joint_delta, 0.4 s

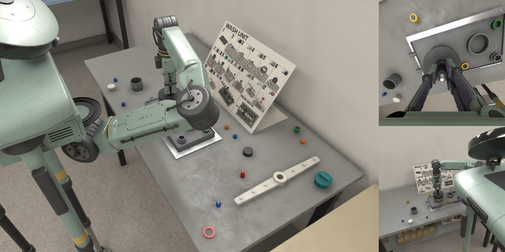R joints 40 111 -71 116 -63 97 97, 588 159 138, 0 0 -100, -28 -96 0, 18. Torso joints 616. Base. Camera 189 -690 824, 36 63 -69, 87 -50 0

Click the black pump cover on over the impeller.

R502498497503497497498492 B500500500
